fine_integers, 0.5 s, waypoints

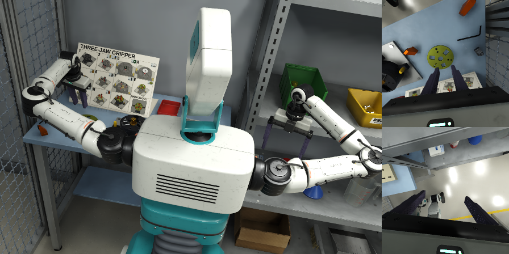R 349 -320 182, 0 0 -100, -34 -94 0, 128. L 521 564 111, 28 0 -96, 18 98 6, 38. Base. Camera -704 -27 969, 81 5 -58, 15 -98 12
34904,-32026,18171,30941,-5365,-57,12800,52114,56405,11091,2724,28422,467,3817,0,0,0

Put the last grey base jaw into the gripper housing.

34919,-31992,18192,30934,-5365,-57,12800,55274,71696,6872,-5350,26121,1254,3817,-4,-1,-1
